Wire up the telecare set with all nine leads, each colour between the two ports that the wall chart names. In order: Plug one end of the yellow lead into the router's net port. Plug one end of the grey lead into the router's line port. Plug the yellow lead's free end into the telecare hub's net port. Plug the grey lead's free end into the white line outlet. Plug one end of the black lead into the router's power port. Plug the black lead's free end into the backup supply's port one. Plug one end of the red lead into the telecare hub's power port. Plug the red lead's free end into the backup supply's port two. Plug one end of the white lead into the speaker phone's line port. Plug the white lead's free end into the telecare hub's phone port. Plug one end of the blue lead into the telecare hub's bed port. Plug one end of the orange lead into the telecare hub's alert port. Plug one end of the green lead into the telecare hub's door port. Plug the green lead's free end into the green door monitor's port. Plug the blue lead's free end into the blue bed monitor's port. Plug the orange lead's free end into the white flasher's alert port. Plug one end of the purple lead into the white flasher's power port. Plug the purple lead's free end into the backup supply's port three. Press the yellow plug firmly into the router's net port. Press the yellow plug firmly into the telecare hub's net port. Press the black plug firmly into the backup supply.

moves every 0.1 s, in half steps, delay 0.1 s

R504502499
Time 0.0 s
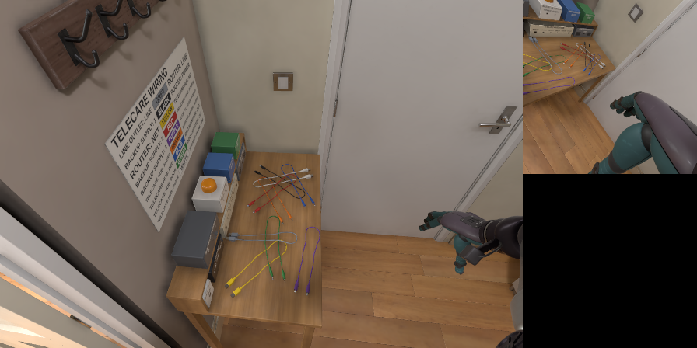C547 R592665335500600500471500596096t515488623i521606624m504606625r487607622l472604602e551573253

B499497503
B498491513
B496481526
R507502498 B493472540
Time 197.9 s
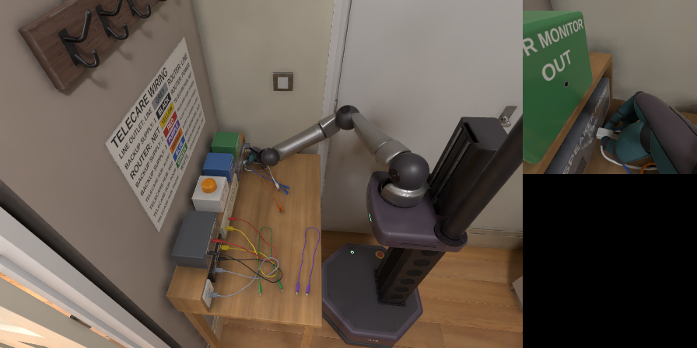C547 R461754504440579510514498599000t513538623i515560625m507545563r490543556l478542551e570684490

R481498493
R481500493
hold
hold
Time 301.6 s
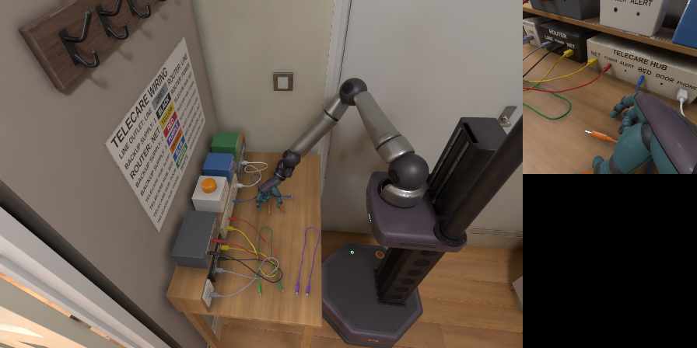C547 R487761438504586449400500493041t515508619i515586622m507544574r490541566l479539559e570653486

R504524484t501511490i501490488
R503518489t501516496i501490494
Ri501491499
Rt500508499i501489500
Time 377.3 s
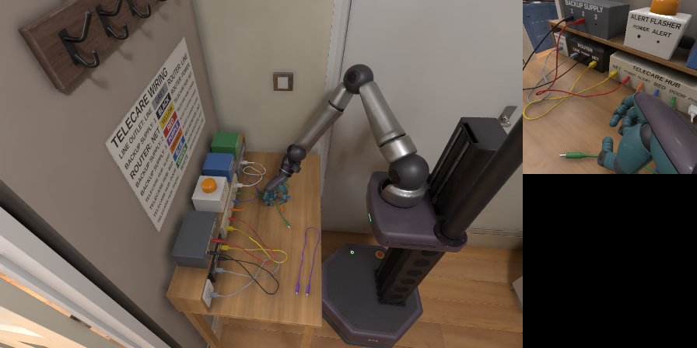C547 R496748429513585450403501476008t517531607i518563608m506544574r490540566l479539560e570636478

R530554465500458500500
R519538480
hold
hold
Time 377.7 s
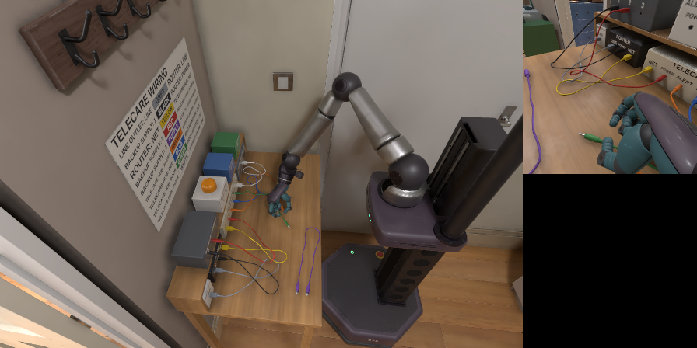C547 R502756424525585454412501453008t517531607i518563608m506544574r490540566l479539560e561642477

hold
hold
R510516484
R518532473
R522542468
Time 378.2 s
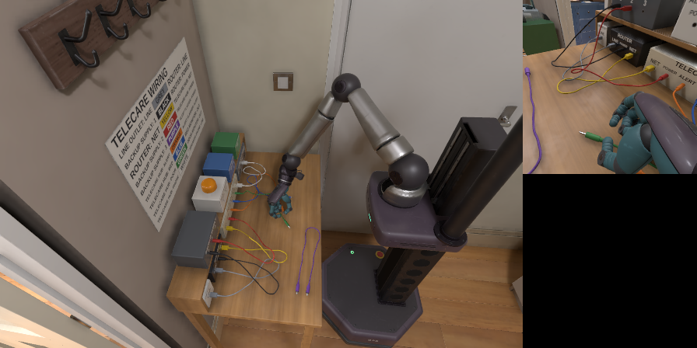C547 R502758423525585454412501452008t517531607i518563608m506544574r490540566l479539560e561643477

R518538476
R512528484
R507518490
hold
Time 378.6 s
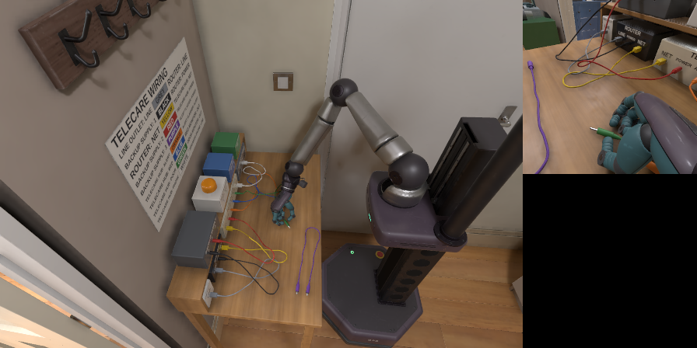C547 R505764419525585454412501453008t517531607i518563608m506544574r490540566l479539560e560649479

hold
R501500499
Rt500504500i501495500
hold
Ri501494500
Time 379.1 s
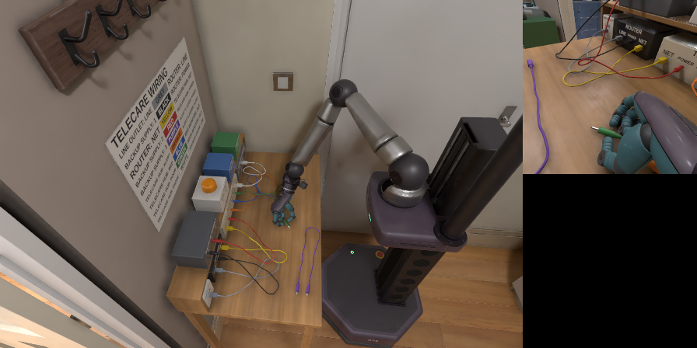C547 R505765418525585454412501453007t517531607i518562608m506544574r490540566l479539560e560650480

Rt500502500i500495500
Rt500502500i500495500
Rt500502499i501494499
Rt500499499i500498499
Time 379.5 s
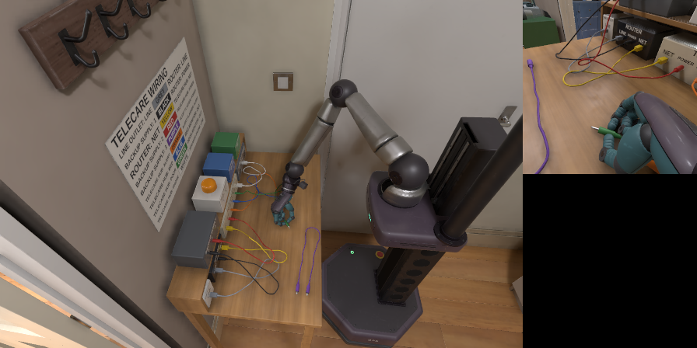C547 R505765418525585454412501453000t517535607i518556609m506544574r490540566l479539560e560650480

Rt501502497i501497497m500500499r500500498l500500498
Rt501506496i501495496m500500497r500500497l501500497
Rr500500497
Rt500506498i501494497m500500497r500500497l501501497
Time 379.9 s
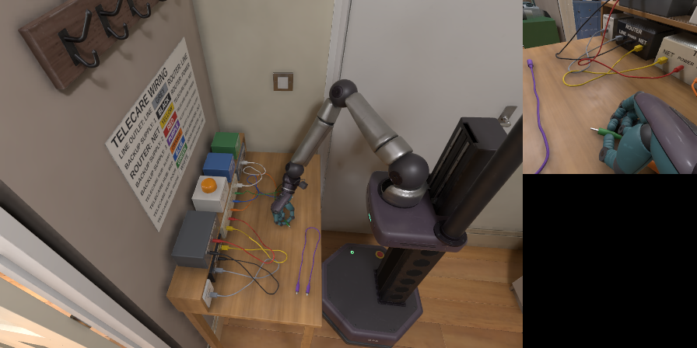C547 R505765418525585455412501453000t518535606i519555608m506544573r490540564l479539558e560650480

Rt500503499i501496499m500500497r500500497
Rm500500497r500500497l500500498
Rm500500497r500501497l500500498
Rm500500497l500500498
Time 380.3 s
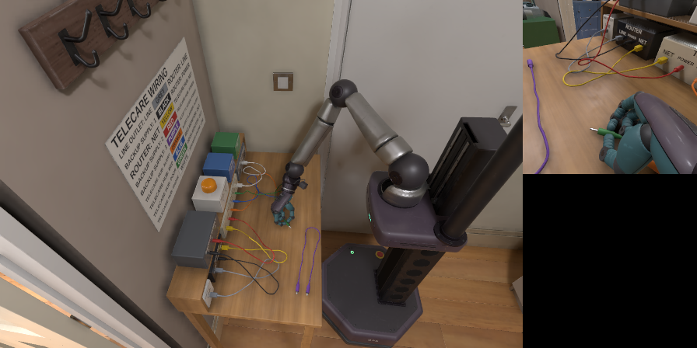C547 R505765418525585454412501453000t518535606i519554608m506544569r490540560l479540555e560650480

hold
hold
R500484506t500505498i500495497m500501499r500501499l500501499
R496468516500504500500m500501498
R491448536501522501500t501506497i501494496r500501498l500501498
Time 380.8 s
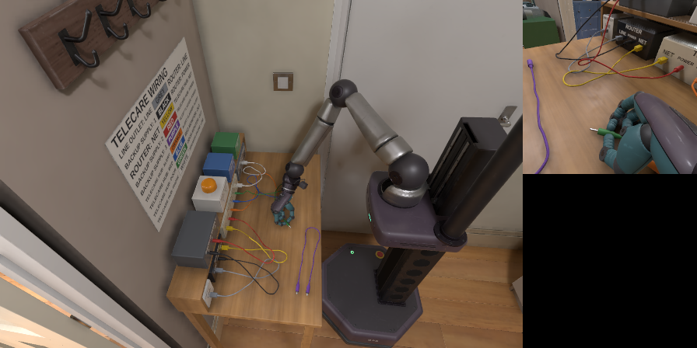C547 R505765419525585454412501453000t518535606i519554608m506544565r490541558l478540553e560650480

R487438554501544501500m500500498
R486440570501562501500r499501499
R486450575501572501500
R483458578504576501500
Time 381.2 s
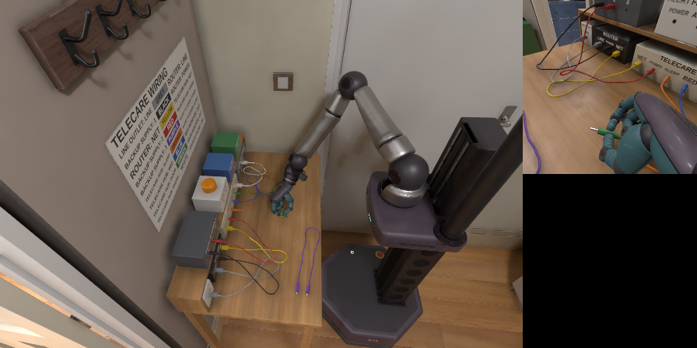C547 R502756426515586451404500471000t518535606i519554608m506545563r490542556l478541551e570642481

R482462577504576501500t501507497i501493496
R480464578503576500500t500506498r500501499
R480464578503576500500t501508497i501492496e607562539
R479464580504576499500t500506497i500493496e594576535
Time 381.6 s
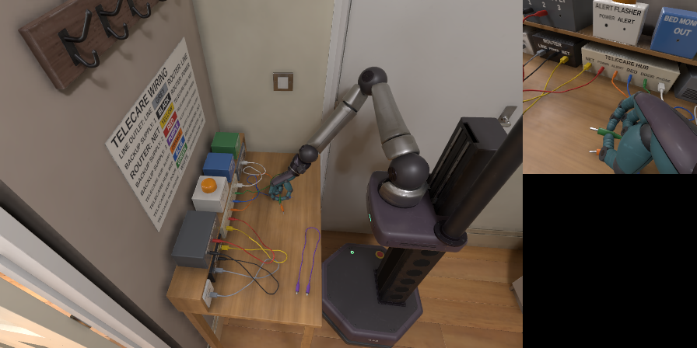C547 R498749439493587451401500515000t518535606i520554608m506545563r490543556l478541551e588644488

R479464577504576499500t501508496i501492495e577578530
R477464578504576499500t501509496i502491494
R475464578504578499500t501510495i502490493
R472466578504578499500t501511494i502489492e489534509
